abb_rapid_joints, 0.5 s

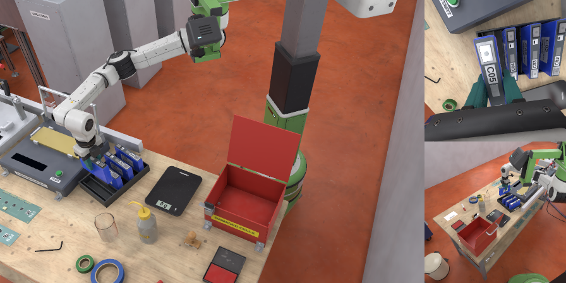R joints 11 75 -81 62 -110 92 106, 888 225 188, 3 -5 -100, -83 -56 0, 31. Torso joints 612. Camera 766 1249 1271, -23 -65 -72, -94 34 0
MoveAbsJ [11.3,75.0,-81.1,62.5,-110.4,91.8,105.5], vmax, fine, tool0;
g_MoveTo 31.5;
Set_torso [611.8];

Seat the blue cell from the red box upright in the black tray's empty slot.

MoveAbsJ [10.7,75.0,-81.0,58.6,-110.9,90.5,103.6], vmax, fine, tool0;
g_MoveTo 15.0;
